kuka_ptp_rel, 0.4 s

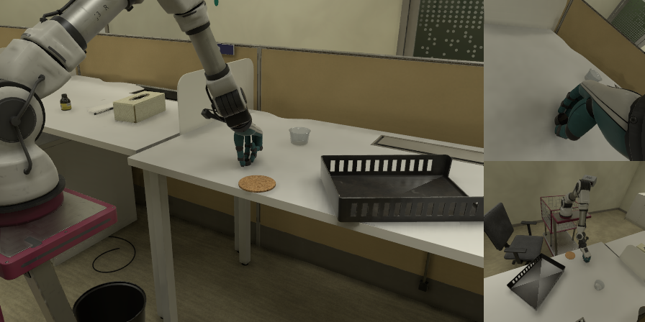R joints 9 49 -5 107 132 18 -145, 909 -197 15, 1 0 -100, 100 9 1, 23, tips 15 25 125, 24 63 126, 6 64 125, -9 40 66. Camera -111 -856 504, 77 51 -38, 55 -84 -1

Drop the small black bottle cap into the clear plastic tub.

PTP_REL {A1 0.35, A2 -0.62, A3 0.47, A4 0.07, A5 -0.75, A6 -0.59, A7 0.54}
GRIP(5.7)
SET_thumb({thumb_x 0.8, thumb_y 11.9, thumb_z -3.4})
SET_index({index_x -1.0, index_y -5.1, index_z -1.9})
SET_middle({middle_x 0.0, middle_y -5.5, middle_z -2.9})
SET_ring({ring_x 0.7, ring_y 0.1, ring_z -4.3})
